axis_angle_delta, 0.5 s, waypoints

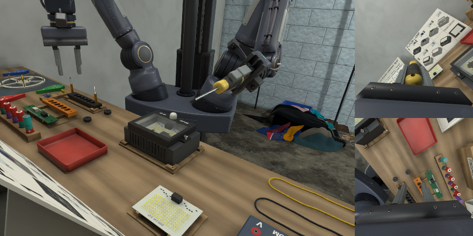R 424 -231 973, 1 0 -100, 72 -69 0, 39. L 463 234 1013, 95 -32 -1, -20 -55 -81, 33. Base. Camera 978 285 1163, -86 -27 -43, -32 94 5

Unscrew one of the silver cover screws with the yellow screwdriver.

right position: 0.0 0.0 0.1; rotation: -0.87 0.48 -0.10 0.4; gripper: 3.9
left position: -0.8 -5.2 0.8; rotation: 0.95 0.24 -0.18 38.4; gripper: 0.0
base: 0.0 0.0 0.0
